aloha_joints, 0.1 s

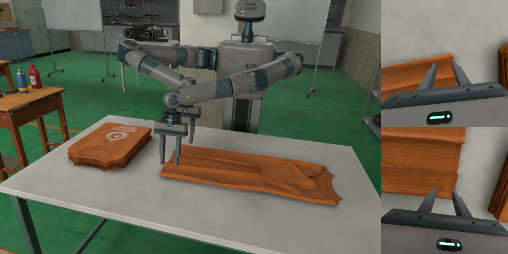R joints 104 45 -118 131 -101 70 -93, 484 -214 56, 11 -1 -99, 0 -100 0, 50. L joints 91 -18 -105 48 89 -75 68, 693 -214 55, 21 1 -98, 0 -100 -1, 50. Torso joints 656. Base. Camera 1552 116 627, -88 -25 -41, -28 96 1
[1.584, -0.322, -1.833, 0.834, 1.559, -1.303, 1.180, 0.39, 1.809, 0.783, -2.056, 2.284, -1.766, 1.222, -1.627, 0.39, 0.656, 0.000, 0.000, 0.000]

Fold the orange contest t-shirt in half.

[1.574, -0.326, -1.836, 0.825, 1.554, -1.297, 1.176, 0.39, 1.797, 0.784, -2.061, 2.281, -1.781, 1.217, -1.626, 0.39, 0.656, 0.000, 0.000, 0.000]
